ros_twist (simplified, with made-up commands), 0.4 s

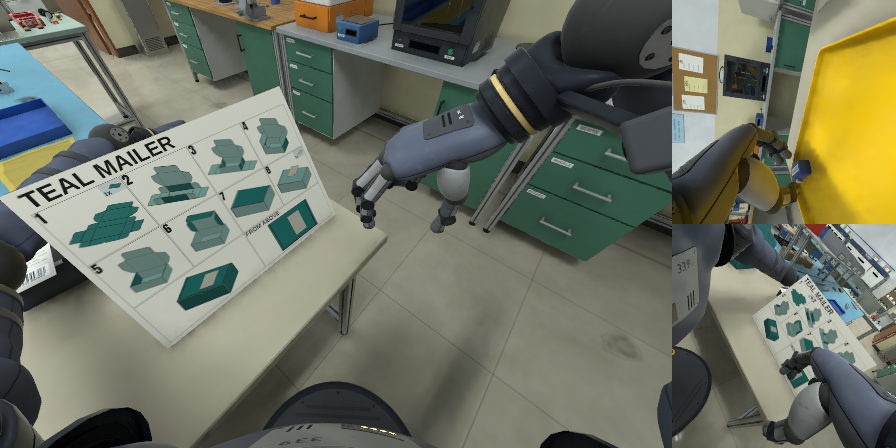R 330 -70 241, 0 0 -100, 14 99 0, 66, tips 15 6 125, 23 87 125, 7 87 125, -10 40 66, -21 39 59. L 742 437 40, 63 22 -74, -51 84 -19, 32, tips 15 -23 124, 24 -71 125, 6 -70 125, -10 -40 66, -21 -39 59. Base. Head 2 50. Camera 127 3 475, 64 3 -77, 4 -100 0

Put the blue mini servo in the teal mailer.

right_twist: {linear: {x: 0.000, y: 0.000, z: 0.000}, angular: {x: 0.00, y: 0.00, z: 0.00}}
right_gripper: {position: 0.066}
right_thumb: {thumb_x: 0.000, thumb_y: 0.000, thumb_z: 0.000}
right_index: {index_x: 0.000, index_y: 0.000, index_z: 0.000}
right_middle: {middle_x: 0.000, middle_y: 0.000, middle_z: 0.000}
right_ring: {ring_x: 0.000, ring_y: 0.000, ring_z: 0.000}
right_little: {little_x: 0.000, little_y: 0.000, little_z: 0.000}
left_twist: {linear: {x: 0.001, y: 0.000, z: -0.008}, angular: {x: 0.00, y: 0.00, z: 0.00}}
left_gripper: {position: 0.033}
left_thumb: {thumb_x: 0.000, thumb_y: 0.000, thumb_z: 0.000}
left_index: {index_x: 0.000, index_y: 0.000, index_z: 0.000}
left_middle: {middle_x: 0.000, middle_y: 0.000, middle_z: 0.000}
left_ring: {ring_x: 0.000, ring_y: 0.000, ring_z: 0.000}
left_little: {little_x: 0.000, little_y: 0.000, little_z: 0.000}
cmd_vel: {linear: {x: 0.000, y: 0.000}, angular: {z: 0.000}}
head: {pan: 0.00, tilt: 0.00}
